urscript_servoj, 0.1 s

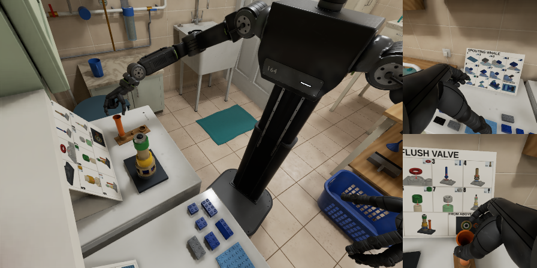R joints -9 58 2 78 78 -28 29, 492 -527 1018, 38 46 -80, 77 -64 0, 34, tips 12 7 104, 13 72 105, 5 37 62, -8 34 55, -18 33 50. L joints -6 70 15 131 65 -59 71, 463 280 1257, 21 -60 -77, -94 -34 1, 81, tips 13 10 103, 18 -89 104, 3 -90 105, -11 -90 102, -24 -88 86. Torso joints 939. Base. Camera 750 148 1581, -56 -42 -71, -67 74 9
servoj([-0.1558, 1.0155, 0.0317, 1.3561, 1.3568, -0.4811, 0.5006]) # right
rq_move(147) # right
set_thumb([0.012, 0.007, 0.104]) # right
set_index([0.013, 0.072, 0.105]) # right
set_middle([0.005, 0.037, 0.062]) # right
set_ring([-0.008, 0.034, 0.055]) # right
set_little([-0.018, 0.033, 0.050]) # right
servoj([-0.1111, 1.2138, 0.2558, 2.2883, 1.1425, -1.0225, 1.2402]) # left
rq_move(0) # left
set_thumb([0.013, 0.010, 0.103]) # left
set_index([0.018, -0.089, 0.104]) # left
set_middle([0.003, -0.090, 0.105]) # left
set_ring([-0.011, -0.090, 0.102]) # left
set_little([-0.024, -0.088, 0.086]) # left
set_torso([0.939])
set_base([0.000, 0.000, 0.0000])

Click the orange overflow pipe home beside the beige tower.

servoj([-0.1357, 0.9884, 0.0137, 1.3226, 1.3720, -0.4693, 0.4539]) # right
set_thumb([0.012, 0.008, 0.104]) # right
set_index([0.013, 0.071, 0.105]) # right
set_ring([-0.009, 0.034, 0.055]) # right
servoj([-0.1104, 1.2141, 0.2548, 2.2880, 1.1425, -1.0222, 1.2404]) # left
set_base([0.000, 0.000, 0.0003])
